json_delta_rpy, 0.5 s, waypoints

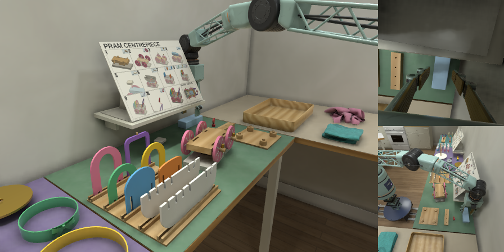R 1081 -310 82, -2 1 -100, 100 -1 -2, 78. Base. Camera 302 731 462, 57 -75 -34, -80 -61 0

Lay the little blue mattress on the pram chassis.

{"arm": {"position": {"x": 1.1, "y": -1.0, "z": -40.6}, "rotation": {"roll": -0.2, "pitch": -1.2, "yaw": 0.0}}, "base": {"forward": 0.1, "left": 0.1, "turn_left": 0.0}}
